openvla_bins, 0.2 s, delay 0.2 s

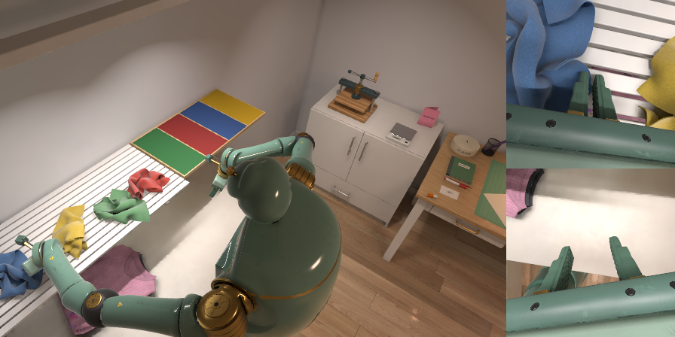R -160 87 1487, -40 58 71, 26 -67 69, 49. L -718 317 1202, -57 33 75, 57 -49 65, 8. Base. Camera 2302, 8 -71 -70

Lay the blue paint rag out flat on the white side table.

128 128 128 128 128 128 114 130 122 119 128 128 128 5 128 128 128
